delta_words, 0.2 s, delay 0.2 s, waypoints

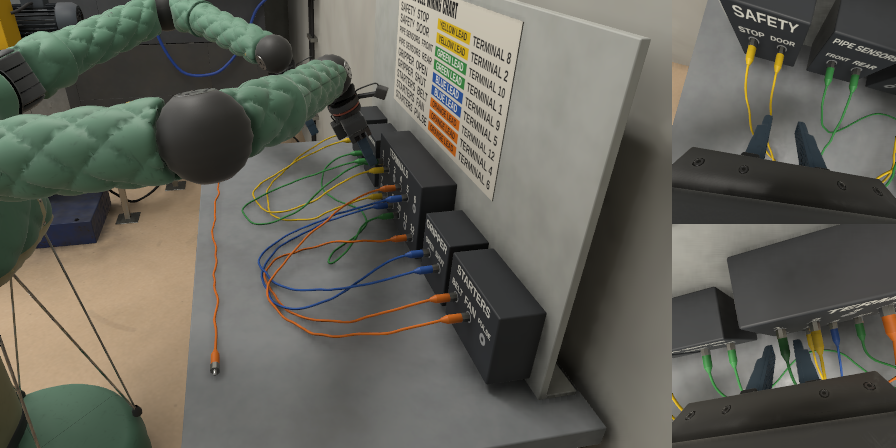R 77 472 1105, 43 90 8, 19 0 -98, 27. L -62 470 1298, 41 91 9, 21 0 -98, 33. Base. Camera 600, 0 51 86, 100 0 0

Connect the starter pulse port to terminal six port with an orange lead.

R left 51 up 26 near 57 cw 12 open 3 L left 17 down 9 away 30 ccw 14 close 7 B500500500
